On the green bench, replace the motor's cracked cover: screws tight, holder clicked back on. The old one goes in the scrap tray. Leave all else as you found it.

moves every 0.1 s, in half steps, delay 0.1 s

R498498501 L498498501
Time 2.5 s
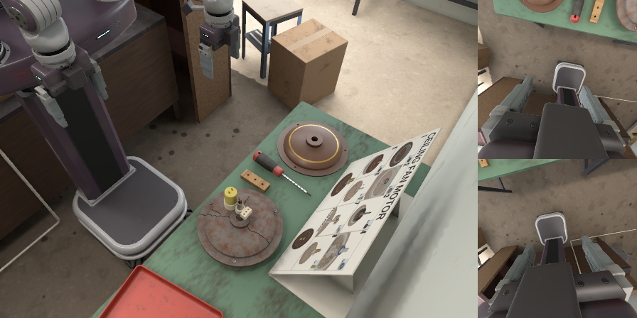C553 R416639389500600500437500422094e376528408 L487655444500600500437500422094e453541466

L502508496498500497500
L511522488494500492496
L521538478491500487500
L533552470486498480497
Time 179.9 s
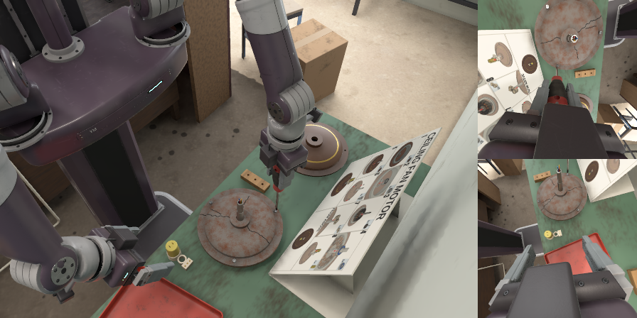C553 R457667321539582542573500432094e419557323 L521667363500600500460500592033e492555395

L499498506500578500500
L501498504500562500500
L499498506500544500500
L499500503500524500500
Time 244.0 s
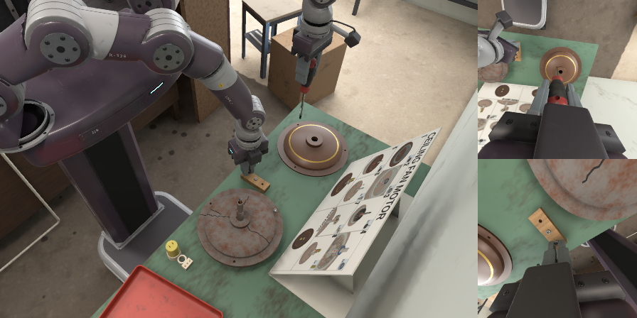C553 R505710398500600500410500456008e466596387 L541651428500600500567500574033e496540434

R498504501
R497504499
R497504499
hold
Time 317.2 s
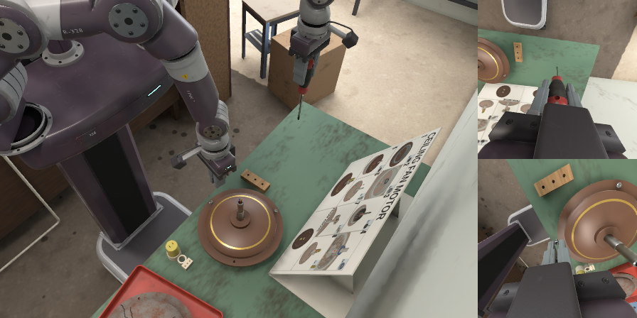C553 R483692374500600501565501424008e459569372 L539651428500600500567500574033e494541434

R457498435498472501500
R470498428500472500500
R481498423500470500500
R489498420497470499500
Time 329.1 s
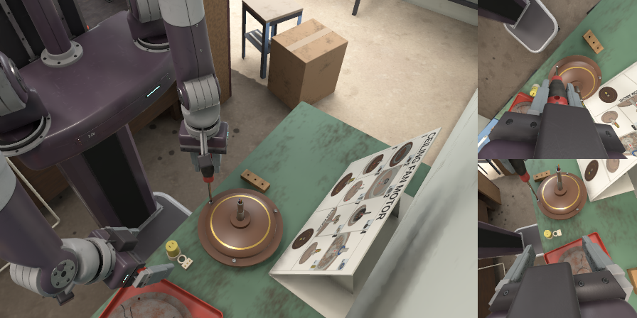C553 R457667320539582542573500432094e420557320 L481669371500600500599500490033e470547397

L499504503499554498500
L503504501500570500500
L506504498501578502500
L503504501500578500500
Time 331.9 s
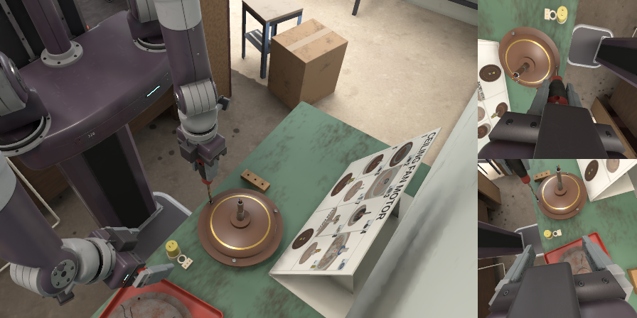C553 R457667320539582542573500432094e420557320 L479669369500600499434501575033e469548396

L499502506502578499500
L497502509499578498500
L498500508499580498500
L501500504502580499500
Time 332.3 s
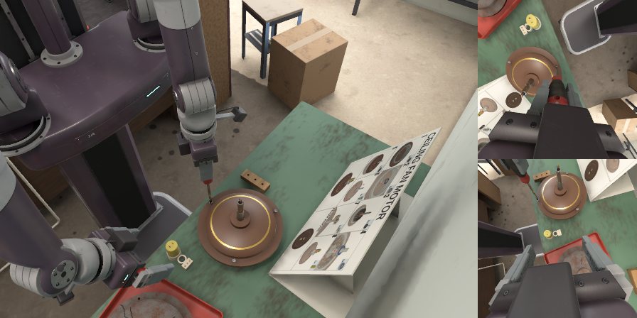C553 R457667320539582542573500432094e420557320 L479669370500600499486501599033e469548397

L503500508500578500500
L501500509499578498500
L503500508499578498500
L502500506501576497500
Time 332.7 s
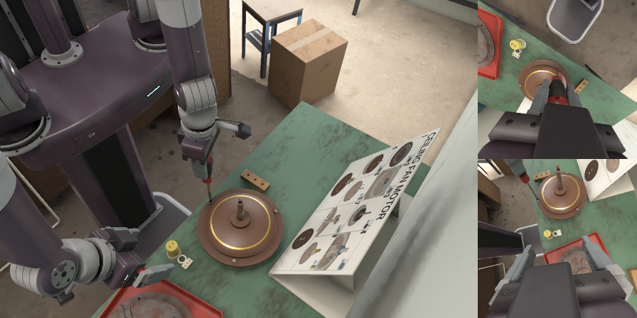C553 R457667320539582542573500432094e420557320 L479669371500600499543501590033e469547397

L502500503502562499500
L502500503502544499500
L502496503500524500500
L501494504
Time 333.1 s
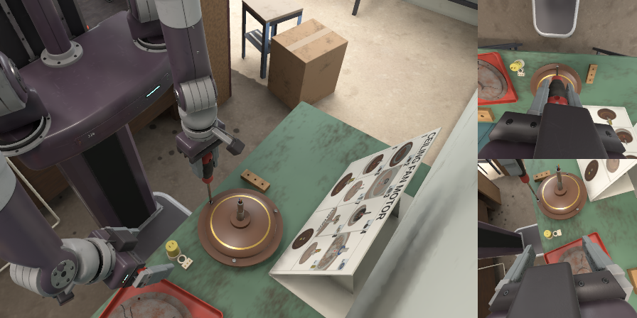C553 R457667320539582542573500432094e420557320 L480669371500600500575500566033e470547397

L501490504
L501490504
L499492503
L498496501
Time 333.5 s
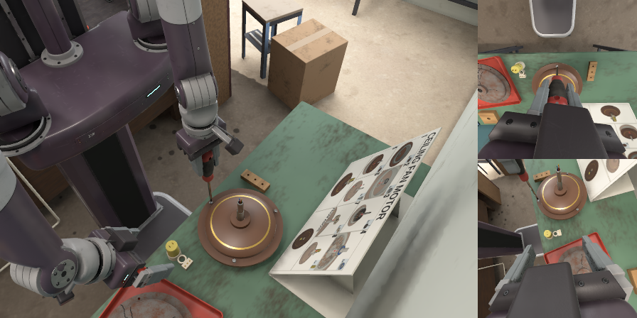C553 R457667320539582542573500432094e420557320 L480667371500600500577500564033e469546398

hold
hold
L499492503
L496486505499496498500
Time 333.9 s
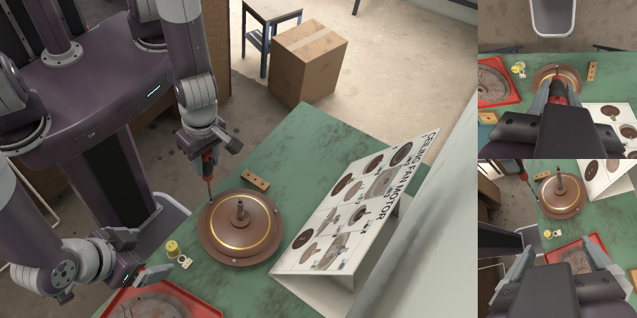C553 R457667320539582542573500432094e420557320 L480667371500600500576500565033e469546398

L496480505499470498500
L502476506500442500500
L511480509501422502500
L516486513500410500500
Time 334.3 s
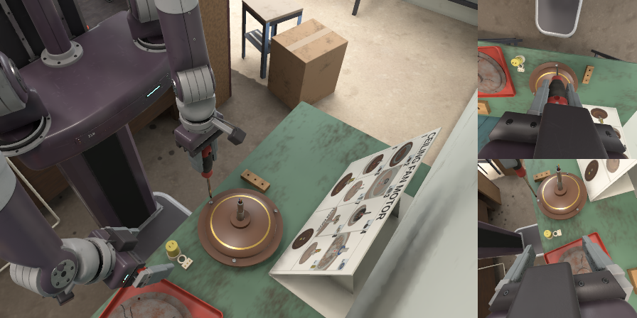C553 R457667320539582542573500432094e420557320 L480663372500600500555500584033e468543401

L519490516500406500500
L521492517500406500500
L522494514500408500500
L527496511500408500500
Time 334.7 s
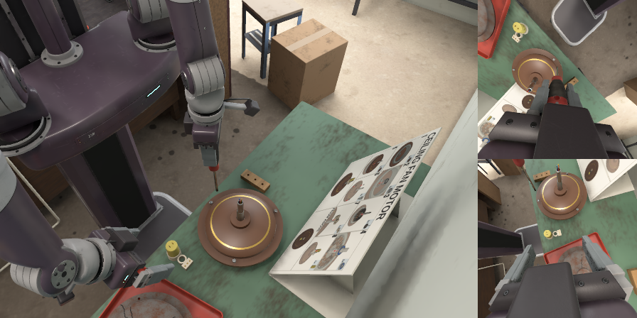C553 R457667320539582542573500432094e420557320 L485661375500600500489500599033e471542404

L531498506500406500500
L532498504500406500500
L530498501502406499500
L530498501502406499500
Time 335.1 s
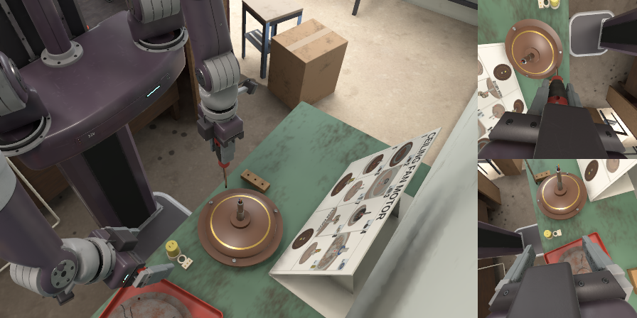C553 R457667320539582542573500432094e420557320 L491661375499600500428500569033e474543404

L533500506500408500500
L532500507499408498500
L535498508500406500500
L535496505500406500500
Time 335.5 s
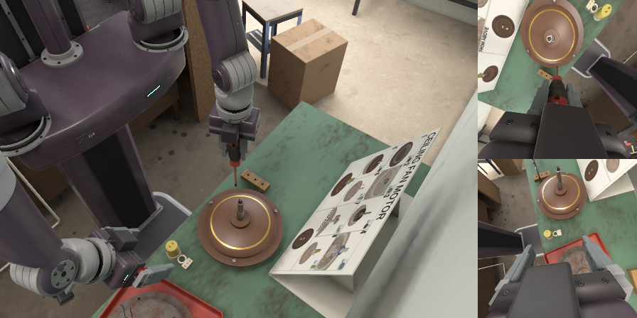C553 R457667320539582542573500432094e420557320 L498661376500600500400500507033e478544405

L534498503500406500500
L532498500502408499500
L531498496500406500500
L527498493499406498500
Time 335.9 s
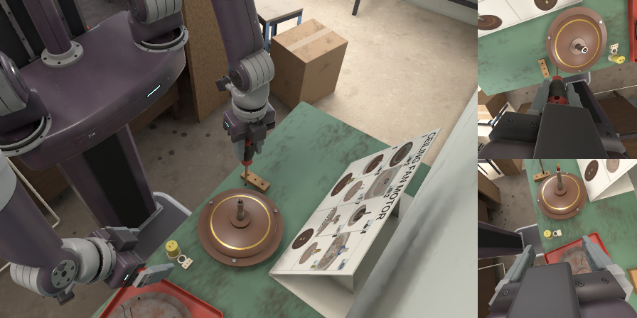C553 R457667320539582542573500432094e420557320 L506661376499600500419500442033e482545404

L528498491499406498500
L528498491500406500500
L527498493500406500500
L525498495499408498500
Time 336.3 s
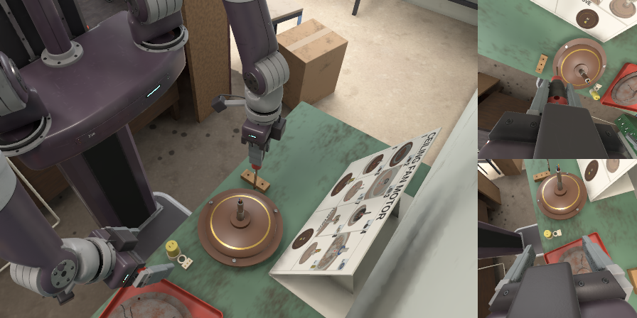C553 R457667320539582542573500432094e420557320 L512661374500600500475500403033e485547403

L524498493499408498500
L525498490500406500500
L524498488500406500500
L521500488500406500500
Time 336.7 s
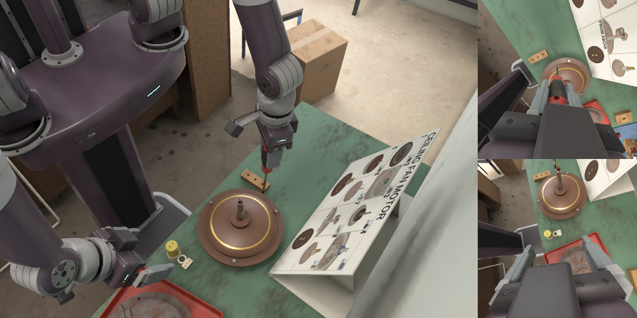C553 R457667320539582542573500432094e420557320 L517661372500600500543500410033e488549402

L517502486499406498500
L510504483499408498500
L506504481499418498500
L511504480500434500500
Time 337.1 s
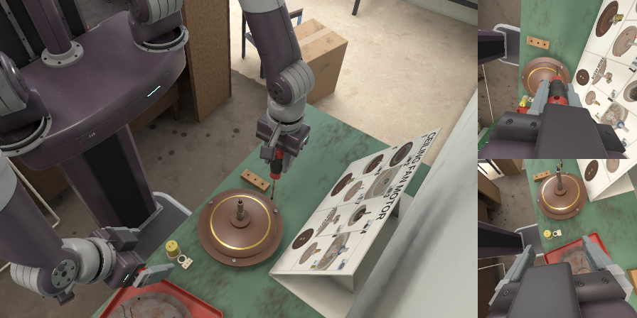C553 R457667320539582542573500432094e420557320 L521662368500600500590500457033e490551400

L509510484500460500500
L506516491
L501516497
L498512501
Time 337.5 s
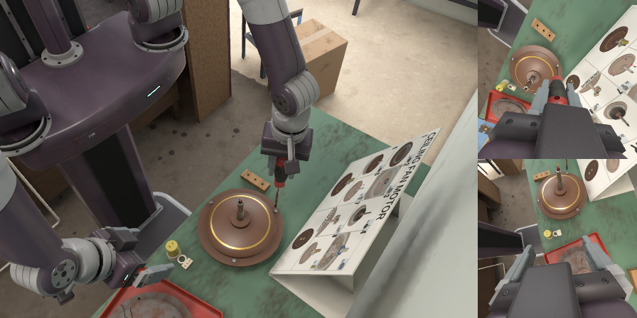C553 R457667320539582542573500432094e420557320 L522665365500600501598500480033e492555397

hold
L499500503
hold
hold
L498504501
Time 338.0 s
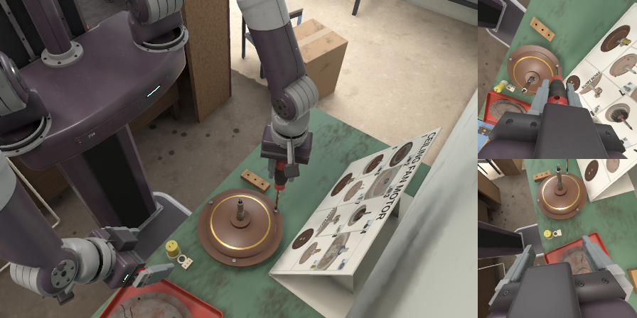C553 R457667320539582542573500432094e420557320 L522666365500600500598500480033e492555397

L499510503
L499510503
L498508504499502498500
L498506504497516499500
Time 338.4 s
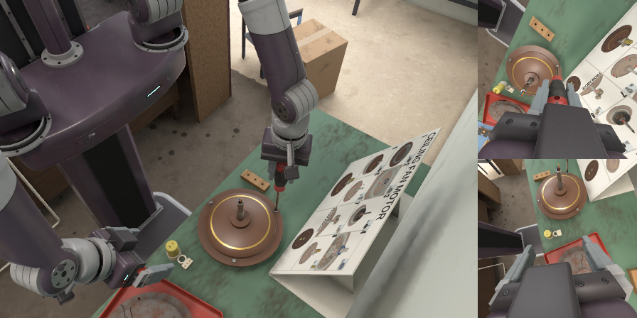C553 R457667320539582542573500432094e420557320 L523668365500600500598500480033e493556396

L501504502498534501500
L502504499500556500500
L502504499500572500500
L502504499500578500500
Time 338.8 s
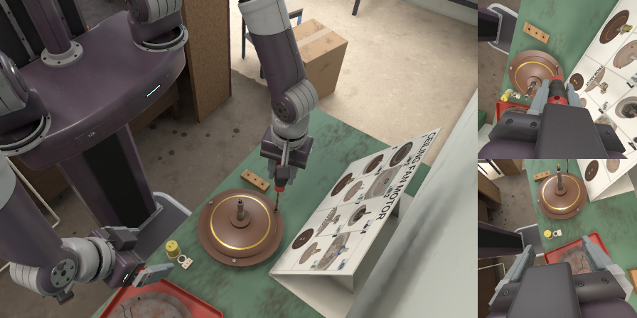C553 R457667320539582542573500432094e420557320 L523669365501600500587500451033e493557396

L504504499498580501500
L504502499498580501500
L502502496500580500500
L501502497499580498500
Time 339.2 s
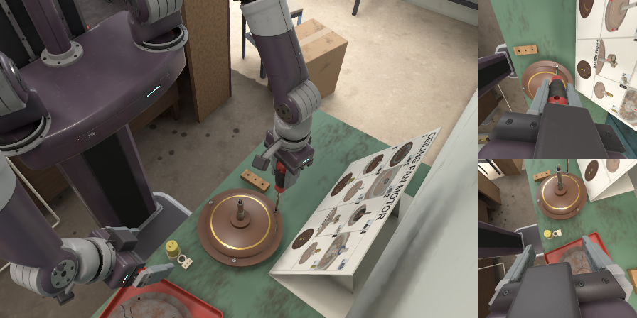C553 R457667320539582542573500432094e420557320 L524669364499600500546500411033e494558396

L498502497499580498500
L498502497499580498500
L496502498499582498500
L499502498498582501500
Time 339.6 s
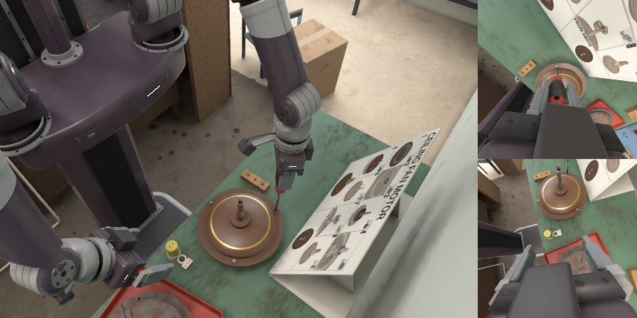C553 R457667320539582542573500432094e420557320 L523669363500600500489500401033e493558395

L499502498498580501500
L495502496500580500500
L493502497499580498500
L496502498498580501500
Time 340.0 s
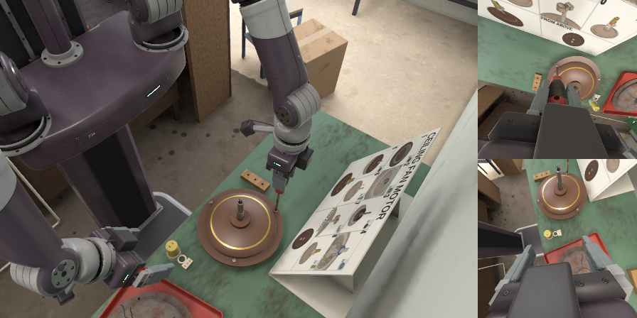C553 R457667320539582542573500432094e420557320 L523669362500600501436501423033e493558395

L496502501498580501500
L496502501498582501500
L496504501498582501500
L494504499500580500500
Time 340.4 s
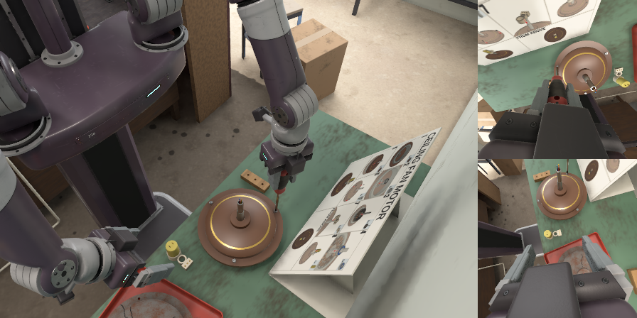C553 R457667320539582542573500432094e420557320 L522669362500600500404500472033e493558395

L493504497500580500500
L494504502498580501500
L496504505497580502500
L493504505498580501500
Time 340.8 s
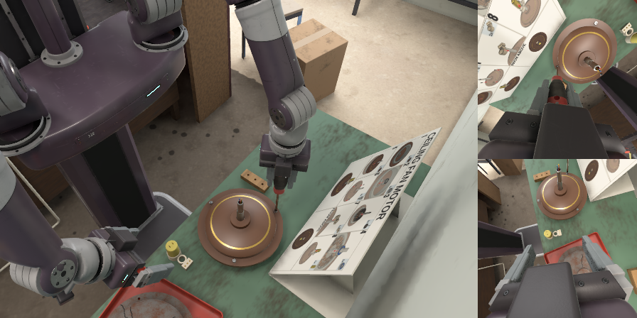C553 R457667320539582542573500432094e420557320 L522669362500600501405500530033e492557395

L493504505500580500500
L495504503500580500500
L497504507498582501500
L497502507498582501500
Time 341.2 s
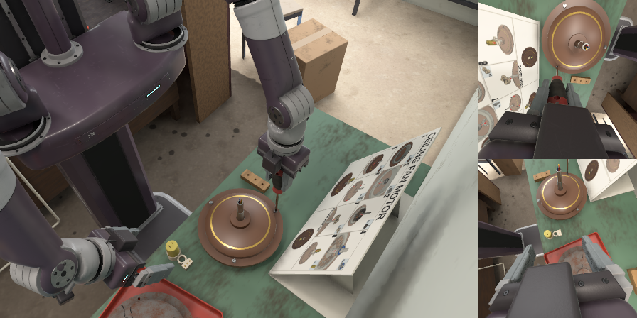C553 R457667320539582542573500432094e420557320 L521669362500600501437499578033e492557395

L497502509497580499500
L496502508499580498500
L499502506500580500500
L500502507500580500500
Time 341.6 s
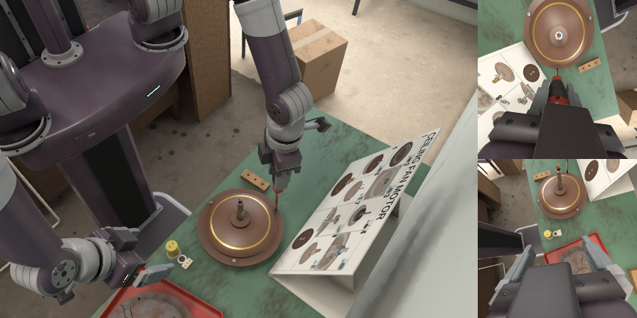C553 R457667320539582542573500432094e420557320 L520669363500600500491500600033e492557396

L502502506500578500500
L500502507499564498500
L499502506499546498500
L501500502500526500500
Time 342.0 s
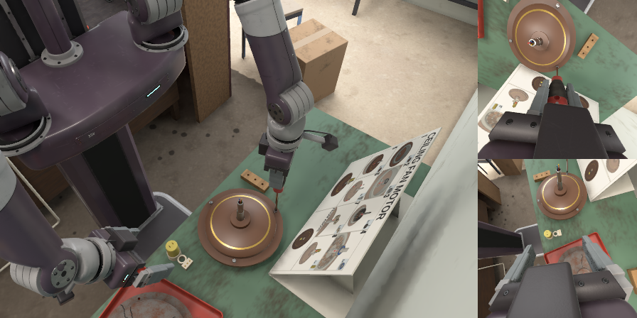C553 R457667320539582542573500432094e420557320 L520669364500600500540500592033e492556396

L500496500
L500492500
L498490501
L499492503
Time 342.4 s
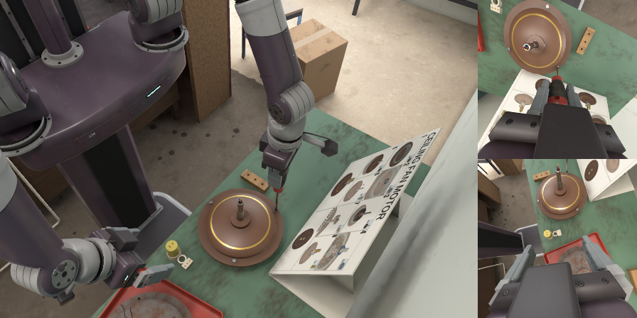C553 R457667320539582542573500432094e420557320 L521668364500600500547500588033e492556396

hold
hold
hold
L498492501
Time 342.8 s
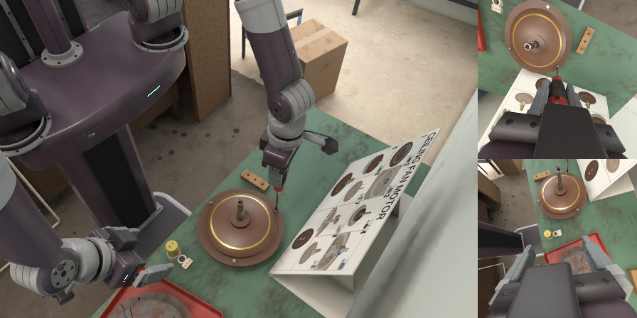C553 R457667320539582542573500432094e420557320 L521667364500600500547500588033e492556396

L495486503499496498500
L497478499500470500500
L494476495500440500500
L490478485500420500500
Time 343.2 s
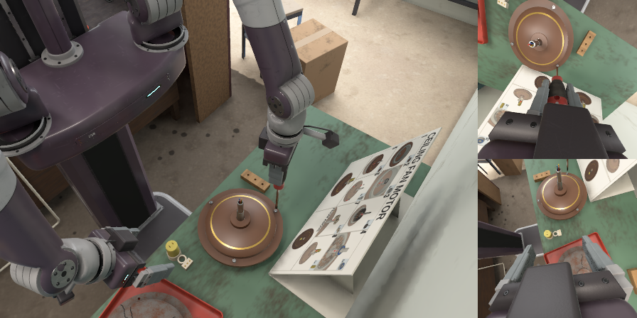C553 R457667320539582542573500432094e420557320 L520664363500600500526500596033e490553397

L488480479500412500500
L487480475500408500500
L487482475500408500500
L488486479498408501500
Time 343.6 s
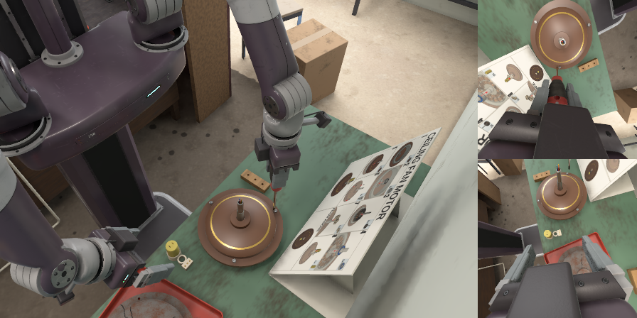C553 R457667320539582542573500432094e420557320 L518660358500600500461500592033e487552396

L490488478498408501500
L486492476500408500500
L484496477500408500500
L484498477500408500500
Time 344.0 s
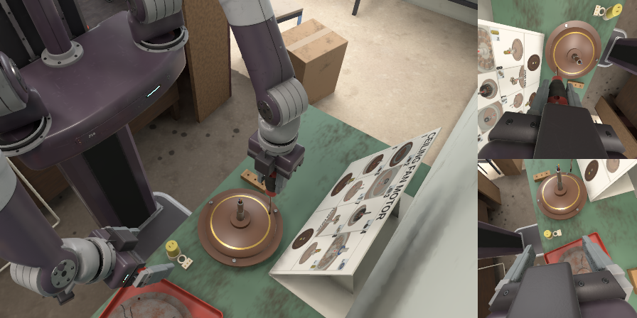C553 R457667320539582542573500432094e420557320 L515659353500600500412500547033e486553393

L486496480498408501500
L486498480498408501500
L487500482498408501500
L486498480500408500500
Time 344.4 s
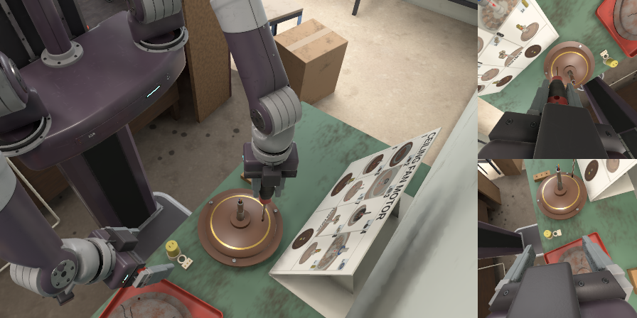C553 R457667320539582542573500432094e420557320 L512659348500600500402500481033e484554391

L485496479500408500500
L484498480500408500500
L484498484498408501500
L485498486498408501500
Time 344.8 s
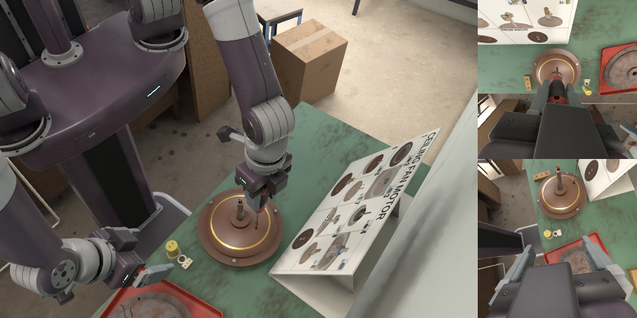C553 R457667320539582542573500432094e420557320 L509659343500600500436500423033e483555388

L484498484500406500500
L483498485500408500500
L482498488497408499500
L485500489498408501500
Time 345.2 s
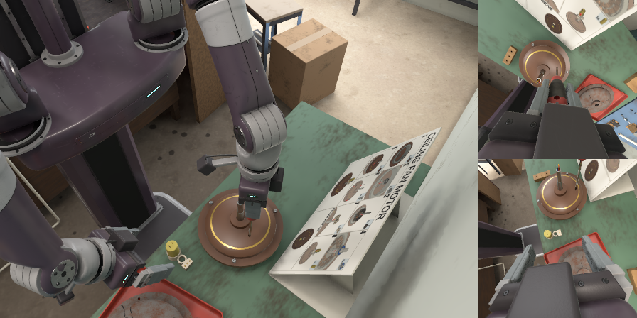C553 R457667320539582542573500432094e420557320 L506659340500600500499500400033e481556387

L481502486500408500500
L481504486500408500500
L481506486500408500500
L479508490498408501500
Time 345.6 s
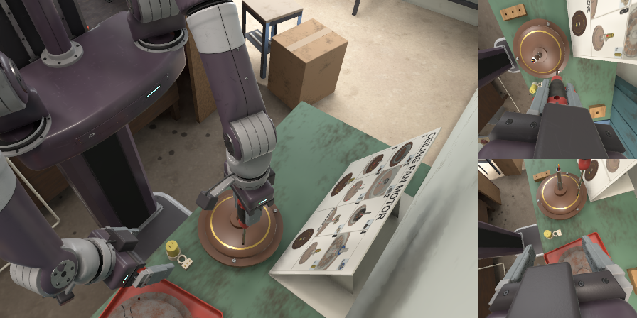C553 R457667320539582542573500432094e420557320 L502660336500600500562500422033e479557384

L479508490498408501500
L476508487500414500500
L478508486500428500500
L482514491499456498500
